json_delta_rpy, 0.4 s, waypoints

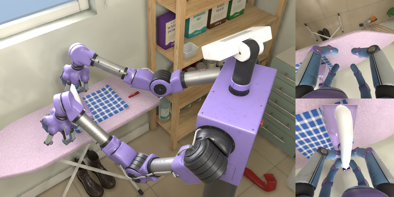R 840 -56 174, 34 0 -94, 94 6 34, 32, tips 0 -24 177, 29 4 177, 5 28 176, -20 -5 175. L 736 221 157, 41 2 -91, -6 100 0, 64, tips 0 42 179, 42 0 179, 0 -42 179, -43 0 179. Camera -71 834 1255, 34 -64 -69, -89 -45 -2

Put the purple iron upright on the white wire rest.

{"right": {"position": {"x": -32.1, "y": -54.2, "z": 43.9}, "rotation": {"roll": 0.5, "pitch": 0.3, "yaw": 1.4}, "grip": 0.09, "thumb": {"thumb_x": 2.0, "thumb_y": 27.0, "thumb_z": -17.0}, "index": {"index_x": -38.1, "index_y": -18.0, "index_z": -28.1}, "middle": {"middle_x": -16.0, "middle_y": -32.0, "middle_z": -20.0}, "ring": {"ring_x": 27.9, "ring_y": 21.1, "ring_z": -19.8}}, "left": {"position": {"x": -0.5, "y": 0.0, "z": 0.5}, "thumb": {"thumb_x": 0.0, "thumb_y": -0.2, "thumb_z": 0.0}, "index": {"index_x": -0.2, "index_y": 0.4, "index_z": 0.1}, "middle": {"middle_x": -0.1, "middle_y": -1.1, "middle_z": -0.4}, "ring": {"ring_x": -0.1, "ring_y": 0.0, "ring_z": -0.3}}}
